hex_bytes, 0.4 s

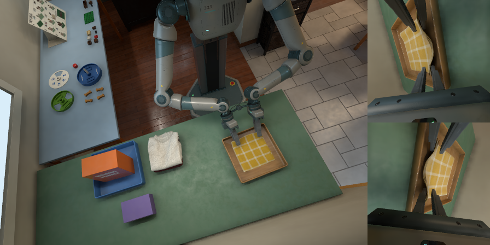R 131 1206 350, 29 72 -63, 29 -70 -66, 17. L 261 1208 398, 16 72 -67, -19 69 70, 17. Base. Camera 1244, -15 91 38, 99 16 0

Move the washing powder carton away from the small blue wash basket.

7EF7E474C800800800DD180380473F800800800DD4800800800
